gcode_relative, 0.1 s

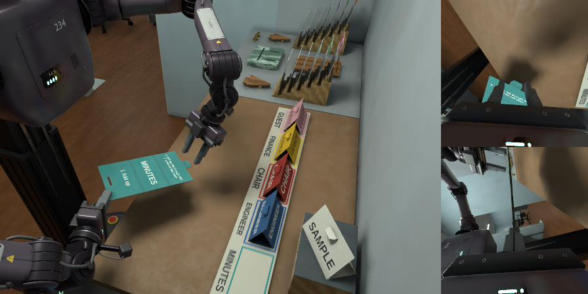R 291 -143 152, -29 95 -11, -8 -14 -99, 0. L 422 84 136, -35 -30 -88, 88 -43 -20, 42. Base. Camera 729 -550 783, -24 71 -66, 94 33 0

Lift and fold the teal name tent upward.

T1 G91 G1 X-3.4 Y1.8 Z-1.5 A0.6 B-1.2 C-2.3 S0.5
T2 G91 G1 X4.0 Y3.3 Z4.1 A-0.1 B4.0 C2.3 S41.9
